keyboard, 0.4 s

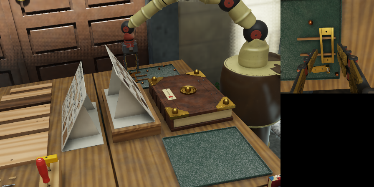R -113 785 1841, 0 100 0, -98 0 -20, 55. Base. Camera 1720, -3 46 89, 100 7 0

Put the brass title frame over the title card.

> f31 w1
